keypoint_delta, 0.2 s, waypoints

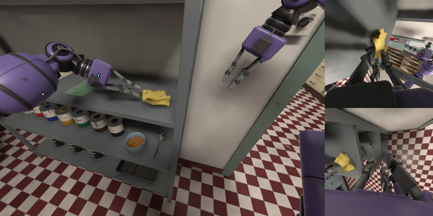R 258 201 430, -31 94 16, 77 34 -53, 22. L -114 252 439, 81 55 18, 46 -80 39, 11. Camera 1231, 0 62 78, 100 0 0

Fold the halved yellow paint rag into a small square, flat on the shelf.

R500500500 L502488504492515498497504494
